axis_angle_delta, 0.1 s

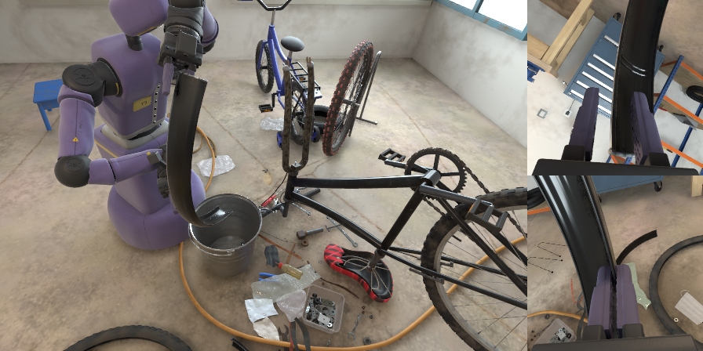R 494 -198 595, 83 -52 -18, -55 -82 -15, 3. L 524 -160 905, 44 -63 -64, 51 76 -41, 26. Camera 941 -456 1158, -43 59 -68, 79 61 3

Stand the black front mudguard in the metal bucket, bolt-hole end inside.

right position: 0.0 -0.1 0.1; rotation: 0.54 -0.83 0.13 0.2; gripper: 0.0
left position: 0.0 0.1 0.0; rotation: 0.36 0.24 -0.90 0.2; gripper: 2.2
